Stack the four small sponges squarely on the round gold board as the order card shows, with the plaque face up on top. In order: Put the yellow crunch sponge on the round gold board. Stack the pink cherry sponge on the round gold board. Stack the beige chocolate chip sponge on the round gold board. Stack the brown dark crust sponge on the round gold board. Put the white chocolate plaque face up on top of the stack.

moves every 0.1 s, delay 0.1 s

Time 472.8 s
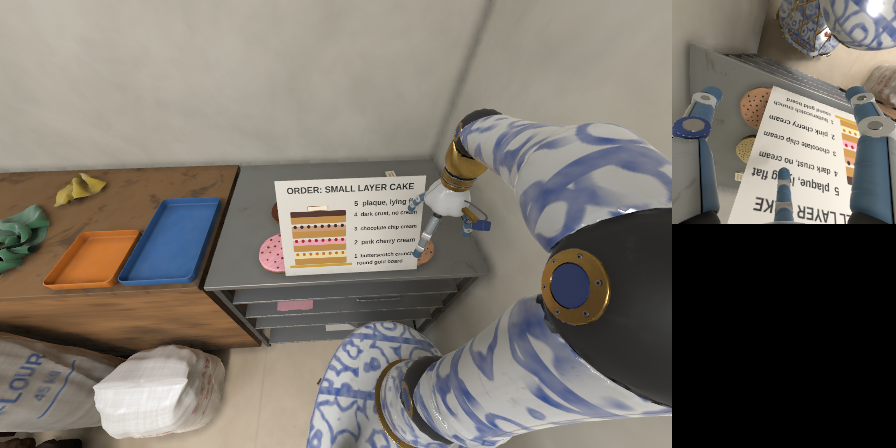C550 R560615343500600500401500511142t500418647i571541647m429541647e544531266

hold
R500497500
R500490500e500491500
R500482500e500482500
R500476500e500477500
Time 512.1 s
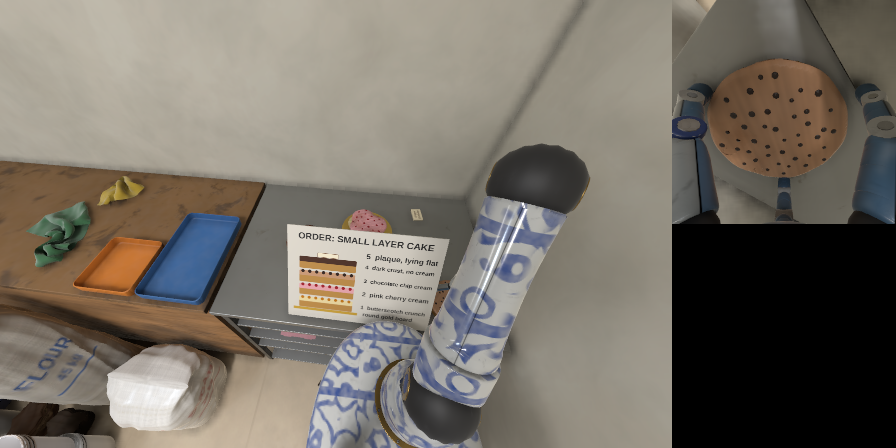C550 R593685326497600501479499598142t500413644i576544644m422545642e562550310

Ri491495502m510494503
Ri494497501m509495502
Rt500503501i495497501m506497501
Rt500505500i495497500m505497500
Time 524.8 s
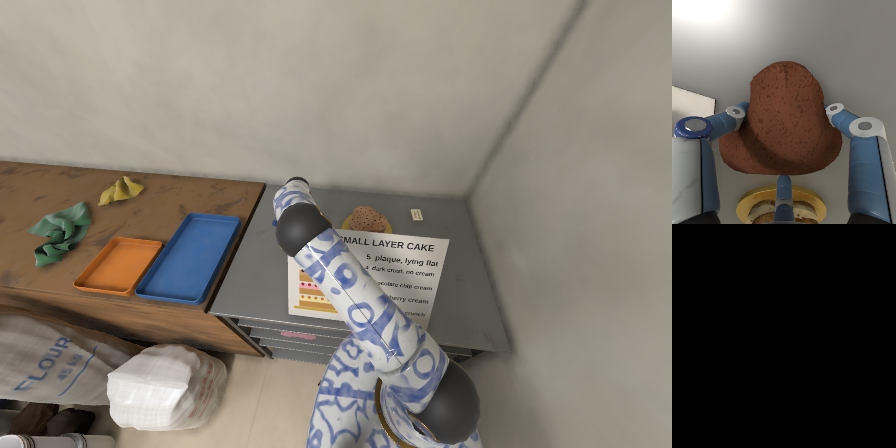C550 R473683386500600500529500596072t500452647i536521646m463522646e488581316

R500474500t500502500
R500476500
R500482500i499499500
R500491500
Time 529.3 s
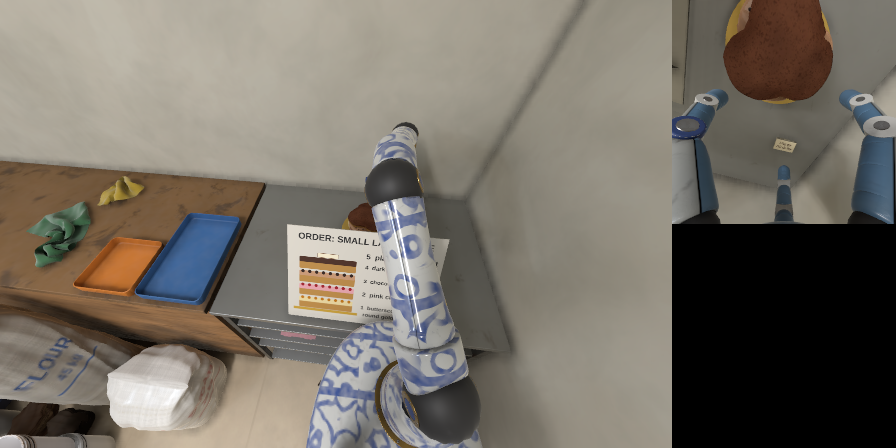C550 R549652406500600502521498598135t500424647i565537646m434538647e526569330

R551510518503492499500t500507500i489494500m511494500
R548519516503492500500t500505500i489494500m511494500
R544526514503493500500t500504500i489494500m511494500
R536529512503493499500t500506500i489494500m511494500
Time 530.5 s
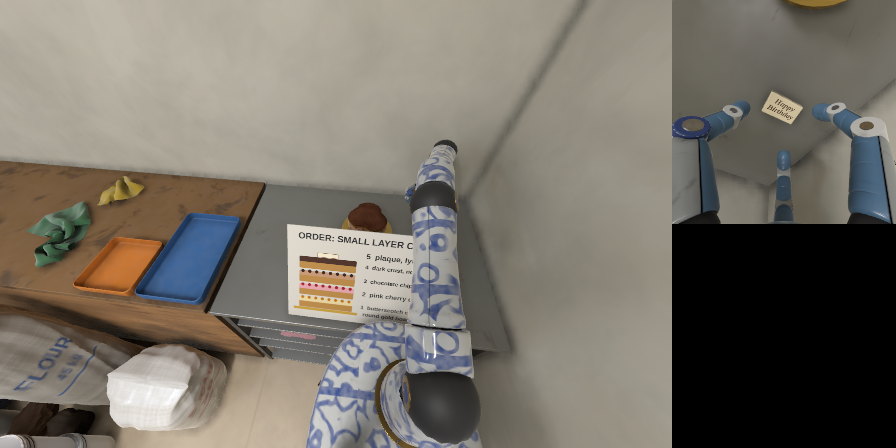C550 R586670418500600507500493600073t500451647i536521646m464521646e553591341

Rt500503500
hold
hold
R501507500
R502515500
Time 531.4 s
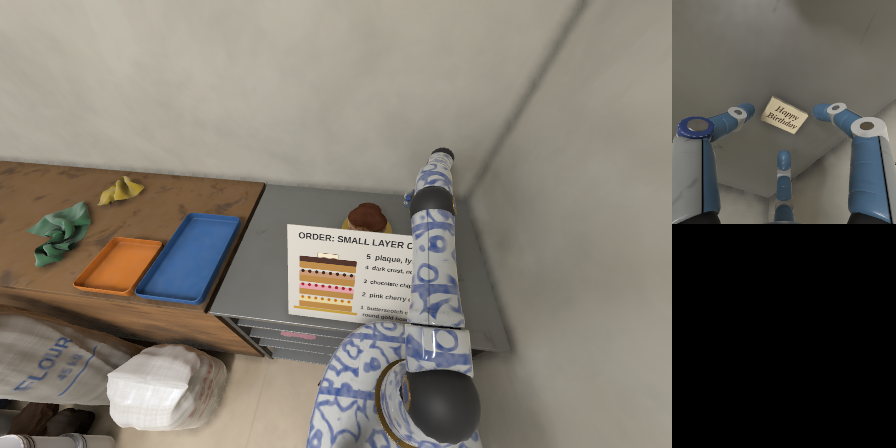C550 R586679418500600506500494600074t500455647i538523646m461523646e554596343

R501514500
R501509499499501500500
hold
R500502500
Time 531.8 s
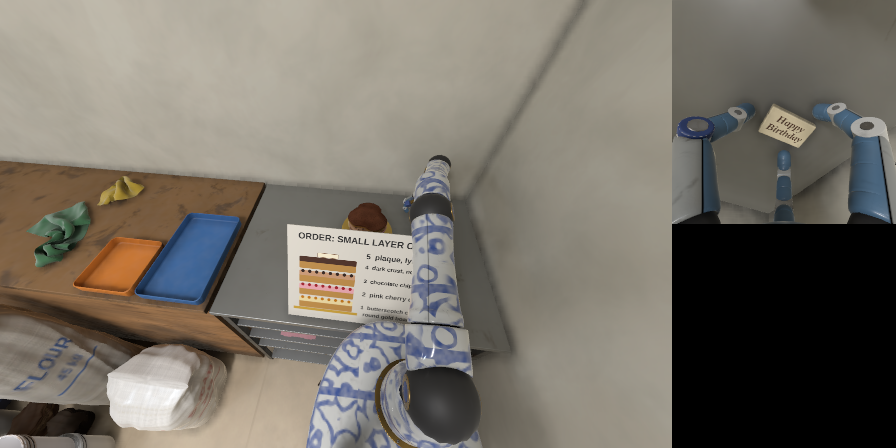C550 R587685418500600504500496600074t500455647i538523646m461523646e555602343

hold
Rt500503500i498498500m502499500
Rt500508500i493496500m507496500
Rt500512500i490494500m510494500
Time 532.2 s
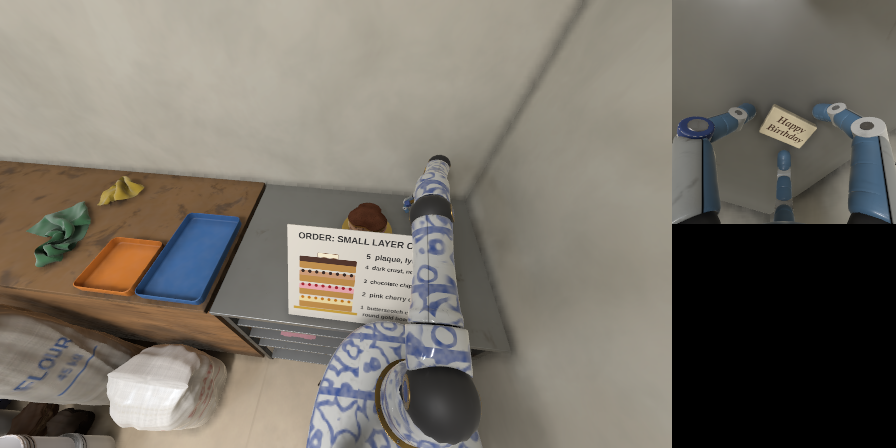C550 R587685418500600503501497600073t500456647i538522646m461522646e556603344

Rt500512500i490494500m510494500
Rt500512500i490494500m510494500
Rt500503499i497498499m503498499
Rt500506498i493496498m507496498
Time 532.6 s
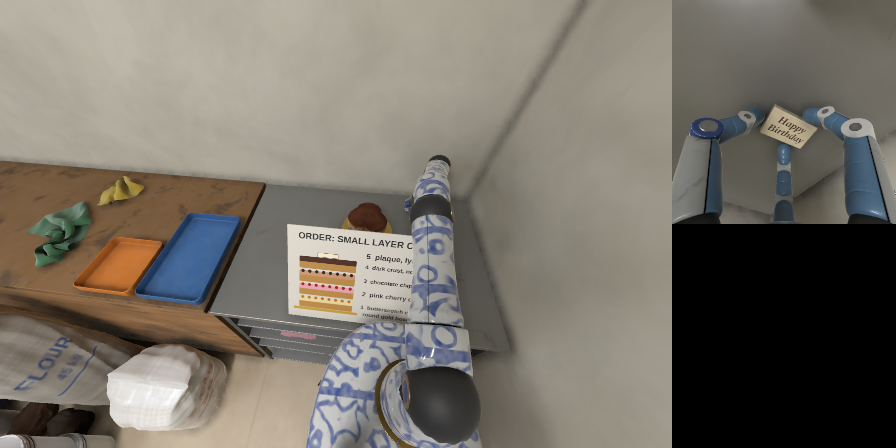C550 R587685418500600503501497600048t500467647i527516646m472516647e556603344

Rt500506498i492496497m508496497
hold
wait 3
R500500501
hold
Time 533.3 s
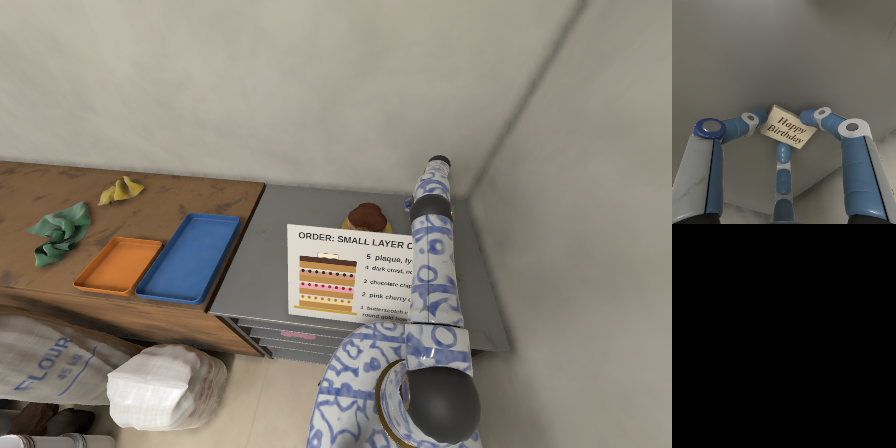C550 R587685418500600504501496600043t500470646i526514646m474515646e556602344

hold
R500496500
R499491501
R499484500t500503499
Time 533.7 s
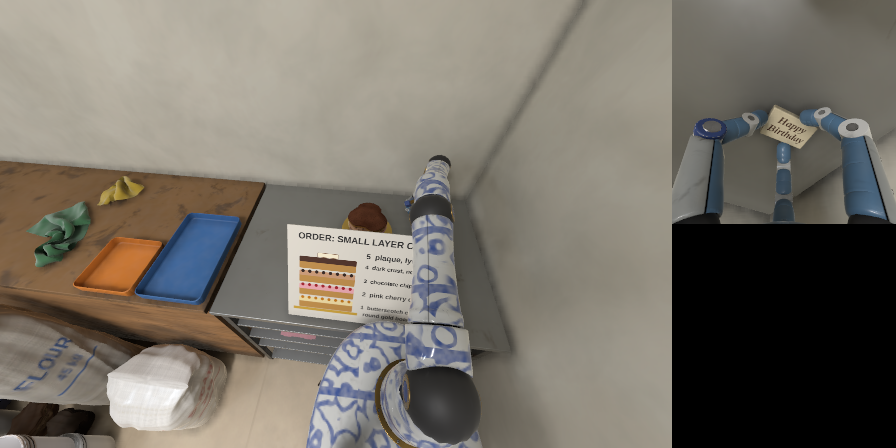C550 R587685418500600504501496600042t500471646i525514646m474514646e556602343

R498480499t500502500i495498499m505498499
R497477498t500502500i494498499m506498499
R497476499
R498484499m506498498
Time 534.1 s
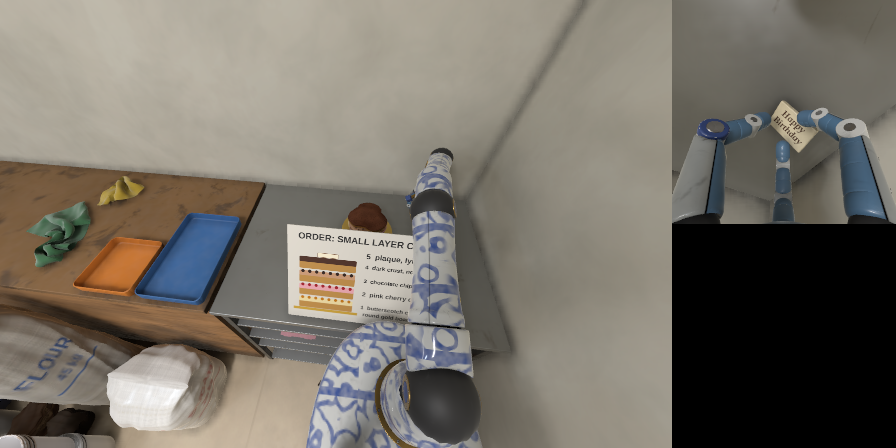C550 R586677418500600504501496600036t500475645i523512645m476512645e554597343

hold
hold
hold
R496493498
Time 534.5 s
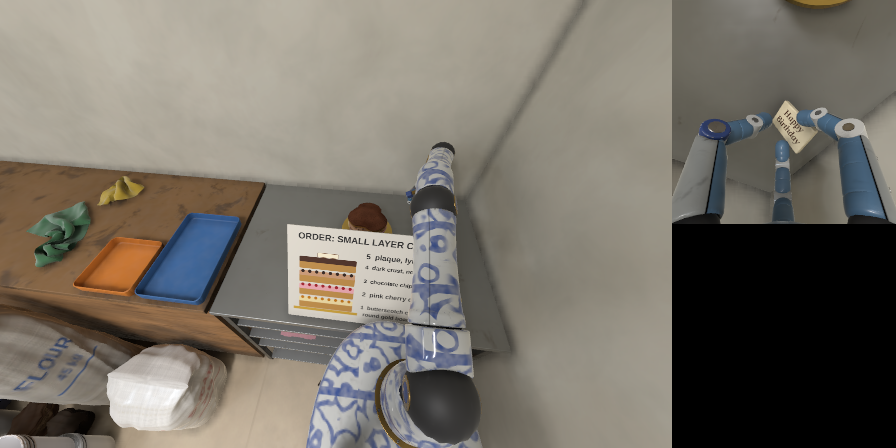C550 R585673418500600504501496600035t500476645i523511646m476511645e554595342

R490486496
R485478494e482479496
R482473492
R475469489
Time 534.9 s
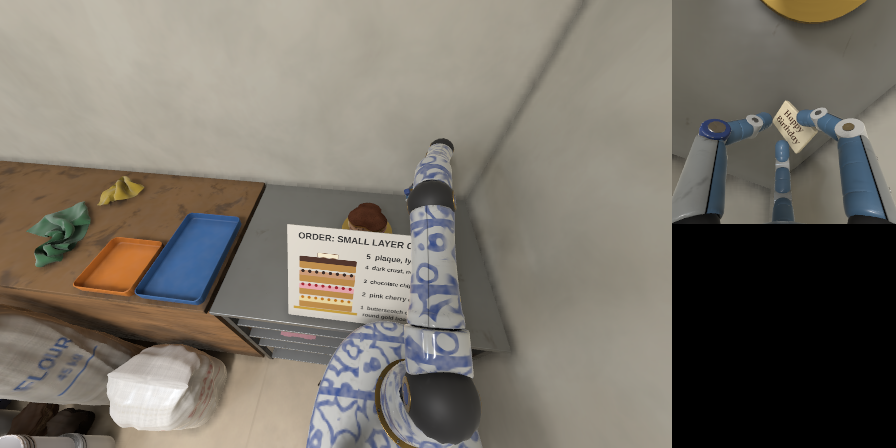C550 R582668417500600504501496600035t500476645i523511646m476511645e550589341

R468469486
R460472483
R455478482
R452486481
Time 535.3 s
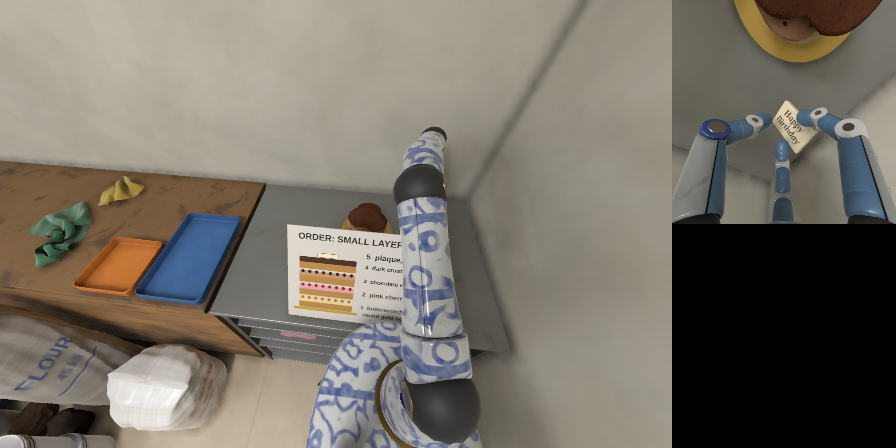C550 R569656411500600505501495600035t500476645i523511646m476511645e538575335

R449492481
R449497481
R451500482e471487482
R457506484
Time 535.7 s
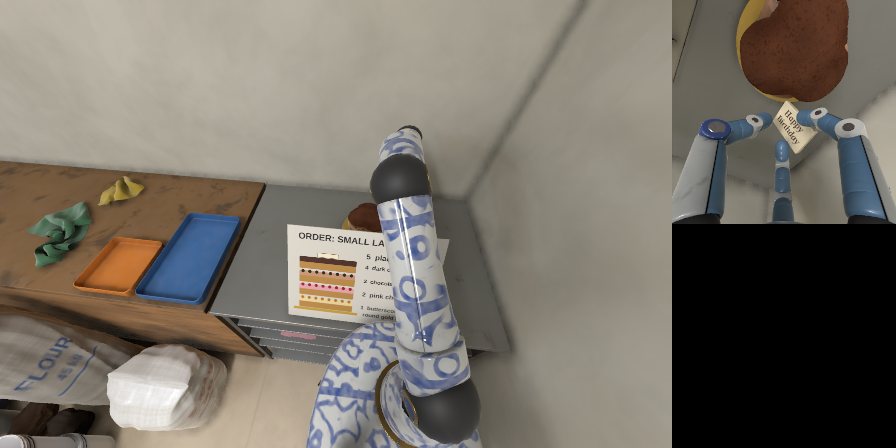C550 R548652403500600505501495600035t500476645i523511646m476511645e526564326

R465511486
R476517490
R485518494
R493515497
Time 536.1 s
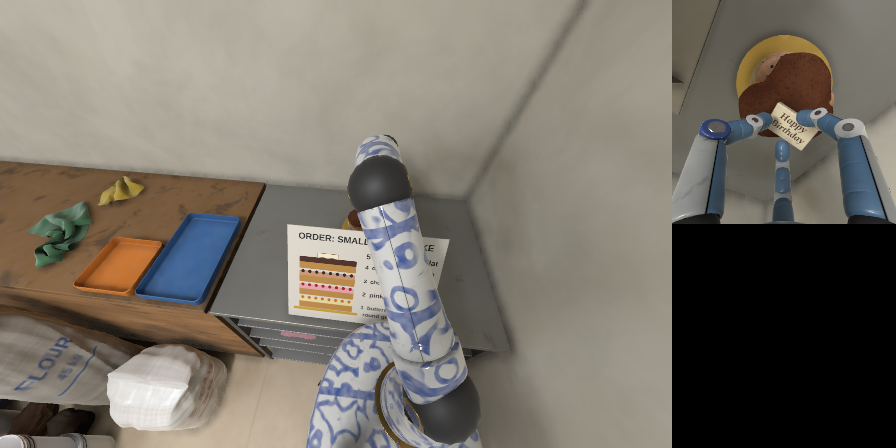C550 R534655398500600504501496600035t500476645i523511646m476511645e517562322

R498511499
R499506500t500496500i499501499m502501499
R499503501t500488502i507506501m495506501
Rt500484502i512509501m489509501
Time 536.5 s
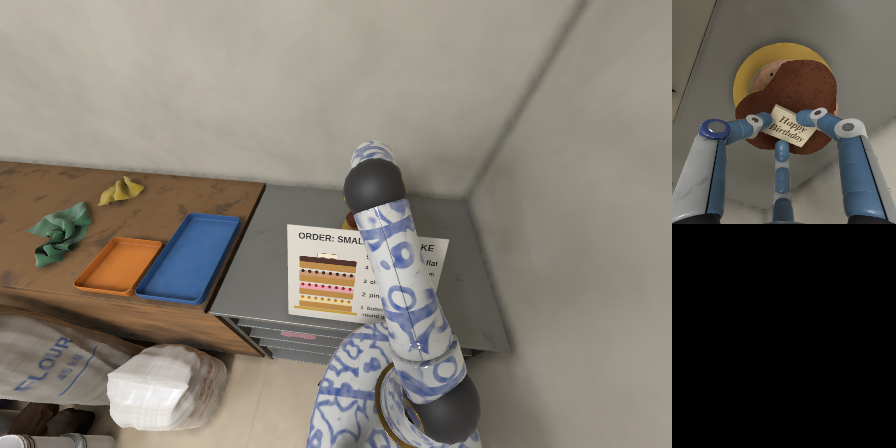C550 R531661397500600504501496600035t500476645i523511645m476511645e516563323

Rt500487501i513509501m489509501
Rm490507501
Rt500497500i504502500m494505501
Ri501500500
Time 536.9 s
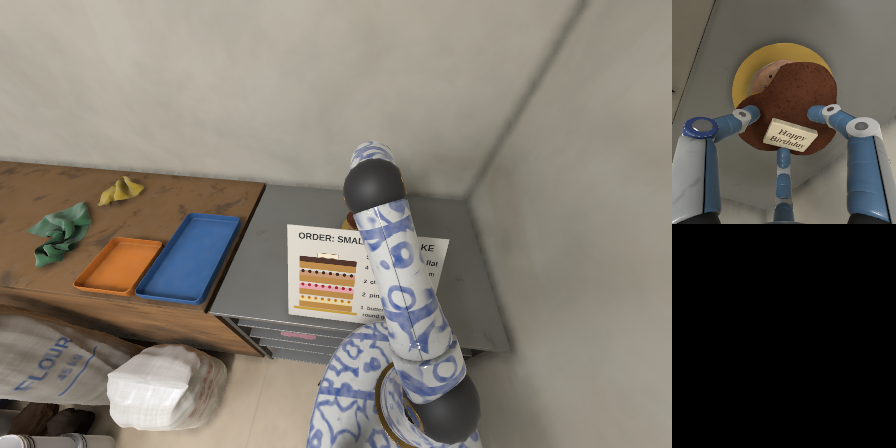C550 R531661397500600504501496600065t500460646i535520646m464520646e516563323

hold
Rm501500500
hold
Rm503499500
